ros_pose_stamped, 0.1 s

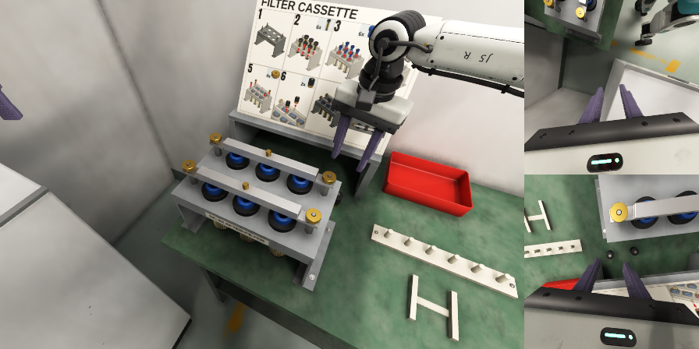R 547 -176 198, -1 1 -100, 62 78 0, 54. L 400 392 389, 0 0 -100, -100 -5 0, 38. Base. Head 3 49. Camera 148 4 592, 65 4 -76, 5 -100 0
right_pose: {position: {x: 0.5467, y: -0.1758, z: 0.1978}, orientation: {x: -0.330, y: -0.944, z: -0.001, w: 0.006}}
right_gripper: {position: 0.0544}
left_pose: {position: {x: 0.4003, y: 0.3922, z: 0.3885}, orientation: {x: -0.725, y: 0.689, z: 0.001, w: 0.001}}
left_gripper: {position: 0.0383}
base: {forward: 0.0000, left: 0.0000, turn_left: 0.000}
head: {pan: 0.054, tilt: 0.860}

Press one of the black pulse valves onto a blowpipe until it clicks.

right_pose: {position: {x: 0.5544, y: -0.1858, z: 0.1485}, orientation: {x: -0.257, y: -0.966, z: 0.000, w: 0.001}}
left_pose: {position: {x: 0.4004, y: 0.3925, z: 0.3887}, orientation: {x: -0.725, y: 0.689, z: 0.001, w: 0.001}}
head: {pan: 0.057, tilt: 0.861}
